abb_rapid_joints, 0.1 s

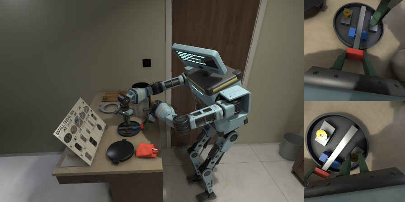R joints 97 7 -60 39 -121 95 165, 661 -155 928, 0 0 -100, 65 -76 0, 22. L joints 99 4 -94 91 43 -78 81, 536 -80 919, 57 -11 -82, -20 -98 0, 49. Torso joints 454. Base. Camera 746 1022 1773, -21 -84 -50, -96 27 -5
T_ROB_R: MoveAbsJ [96.5,7.1,-60.3,38.5,-120.6,95.4,165.5], vmax, fine, tool0;
T_ROB_R: g_MoveTo 22.0;
T_ROB_L: MoveAbsJ [99.1,4.4,-94.3,90.8,43.3,-78.0,81.4], vmax, fine, tool0;
T_ROB_L: g_MoveTo 49.0;
Set_torso [453.9];
Set_base [0.0,0.0,0.0];

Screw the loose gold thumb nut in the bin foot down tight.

T_ROB_R: MoveAbsJ [96.6,7.1,-60.7,38.8,-120.7,95.5,164.3], vmax, fine, tool0;
T_ROB_R: g_MoveTo 37.0;
T_ROB_L: g_MoveTo 39.2;
Set_base [0.0,-0.1,0.0];
